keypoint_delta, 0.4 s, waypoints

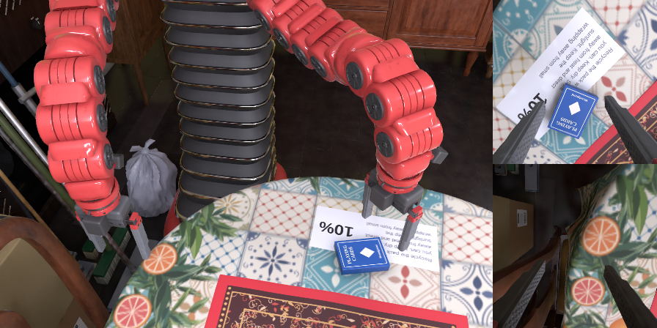R -261 641 435, 0 100 0, 98 0 -21, 80. L 229 635 462, 5 100 3, 54 0 -84, 80. Camera 717, -3 70 71, 100 5 0

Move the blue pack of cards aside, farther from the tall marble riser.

R500500500500500500500500500 L453506474466500478556500509
